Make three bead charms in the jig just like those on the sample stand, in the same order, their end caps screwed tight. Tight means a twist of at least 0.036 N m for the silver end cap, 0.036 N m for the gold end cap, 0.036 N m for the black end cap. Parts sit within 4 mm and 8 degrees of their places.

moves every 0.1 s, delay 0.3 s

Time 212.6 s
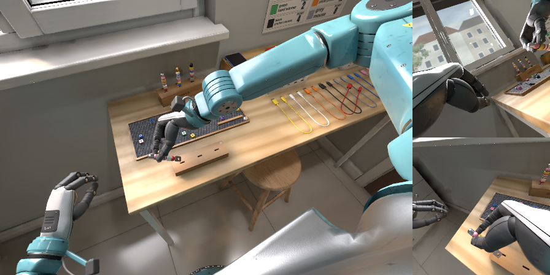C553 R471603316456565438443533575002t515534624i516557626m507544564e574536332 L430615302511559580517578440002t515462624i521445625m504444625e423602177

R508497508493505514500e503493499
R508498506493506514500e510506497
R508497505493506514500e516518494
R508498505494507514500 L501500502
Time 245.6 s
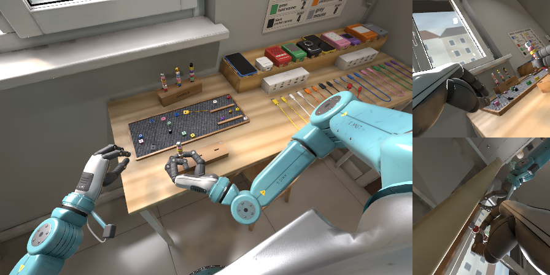C553 R483613324466490593406495465002t518534606i519556608m506545563e572576320 L445616320531559575500579438002t515462624i521445625m504444625e414602200

hold
hold
hold
hold
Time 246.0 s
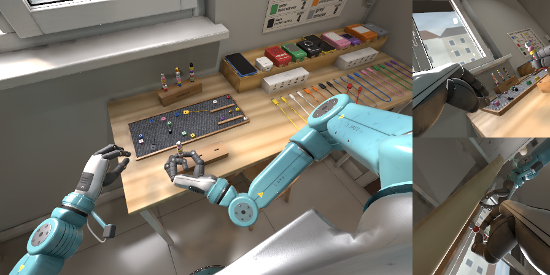C553 R483613324469490594405494468002t518534606i519556608m506545563e572578320 L446615320531559575500579438002t515462624i521445625m504444625e414602200

hold
R500500501
hold
R501501501t501505498i500497499
R501502500
R500502500
R500502501
R500502501
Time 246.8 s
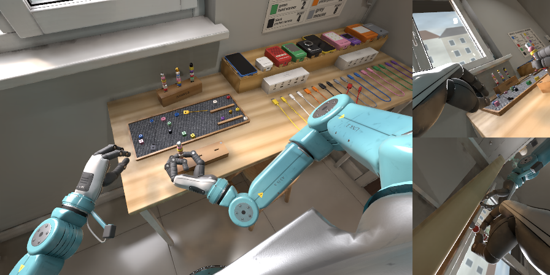C553 R483613324469490594405494468002t518534606i519557608m506545563e572578320 L446616320531559575500579438002t515462624i521445625m504444625e414602200

hold
hold
R500500500
R500498500
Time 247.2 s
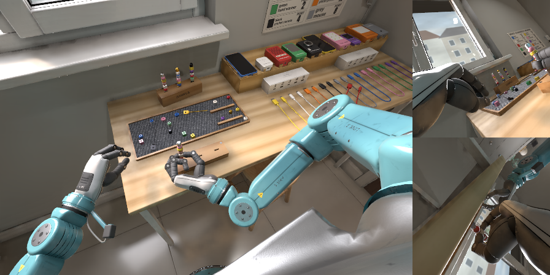C553 R483614325469490594405494468001t517535606i518557609m506545563e572578320 L446616320531559575500579438002t515462624i521445625m504444625e414602201

R501497500
R501496500
R501497499
R500498499
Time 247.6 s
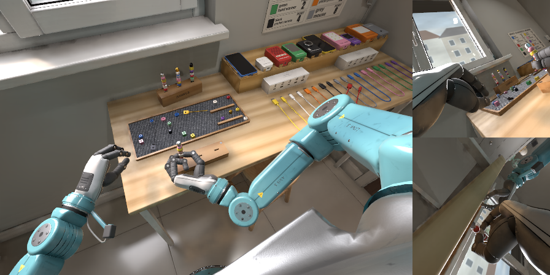C553 R483613324469490594405494468001t518535606i518557609m506545563e572578320 L446616320532559575500579438002t515462624i521445625m504444625e414602201

hold
R500501499
R500502499
R500502499
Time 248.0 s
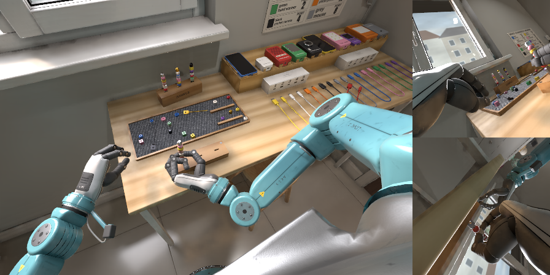C553 R483612324469490594405494468001t518534606i518557609m506545563e572577320 L446615320532559575500579438002t515462624i521445625m504444625e414602200

R500502500t501504498i501496497
hold
R501501500
hold
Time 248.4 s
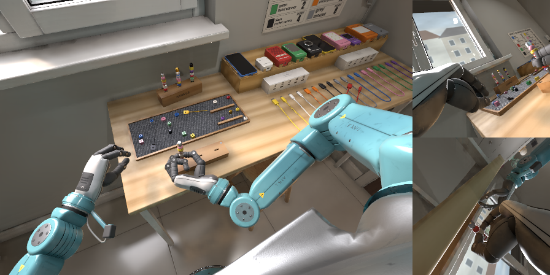C553 R483613324468490594405494468001t518534606i518557608m506545563e572578320 L446615320531559575500579438002t515462624i521445625m504444625e414602200

hold
hold
hold
R500499500498500499500
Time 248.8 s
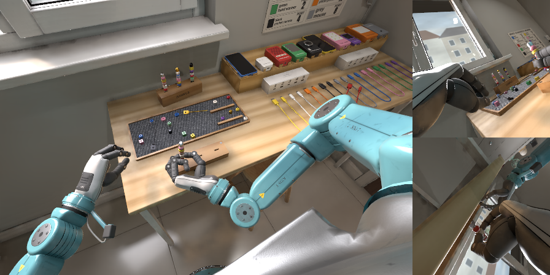C553 R484613324468490594406494468002t518534606i519557608m506545563e572578319 L445615320531559575500579438002t515462624i521445625m504444625e414602200

R500498501497501498500
R499497501494501496500
R498497501492501495500
R498497501491502495500
R499497502490502495500e500492505
